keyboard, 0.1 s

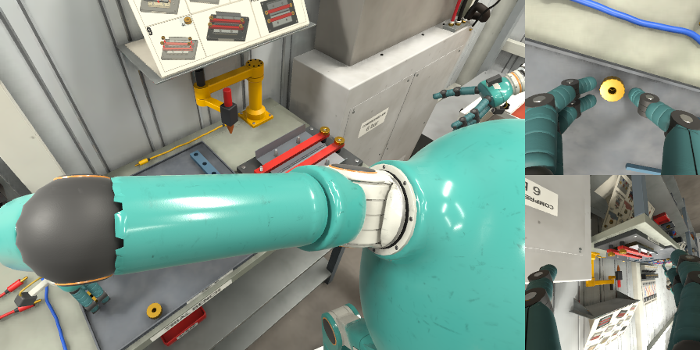R 526 532 728, -83 56 2, -2 0 -100, 126, tips 0 -75 146, 12 74 147, -12 74 147. L -360 652 256, 1 100 -1, -78 1 62, 37, tips 0 27 145, 12 -26 147, -12 -26 147. Base. Camera 683, 0 74 67, 100 0 0

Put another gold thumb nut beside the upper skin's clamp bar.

L> f1
